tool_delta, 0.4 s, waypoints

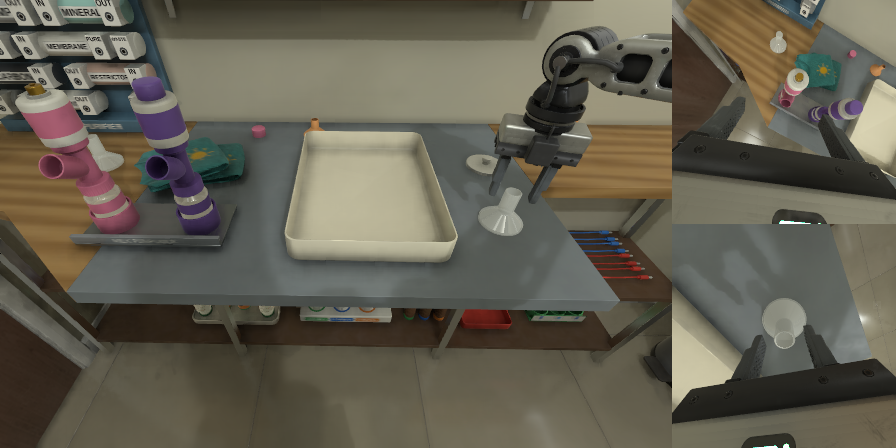R 303 322 426, 0 100 0, 94 0 -34, 52. L -393 36 305, -16 82 55, 96 1 28, 100. Base. Head -15 43. Camera 392, 0 68 73, 100 0 0

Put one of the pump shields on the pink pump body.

R500500513500500500462 L500500500 B500500500
